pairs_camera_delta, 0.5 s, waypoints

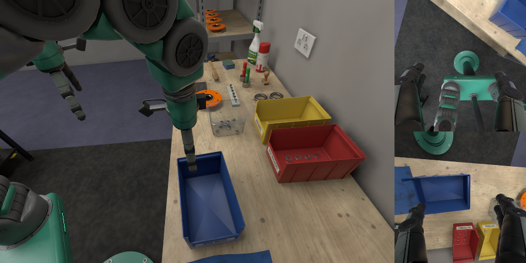R -22 19 435, 6 61 79, -16 -78 61, 126, tips 0 -75 146, 12 74 147, -12 74 147. L -308 -82 451, 8 71 70, 54 56 -63, 126, tips 0 75 145, 12 -74 147, -12 -74 147. Camera 1484, -8 -71 -70

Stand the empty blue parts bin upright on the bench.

done
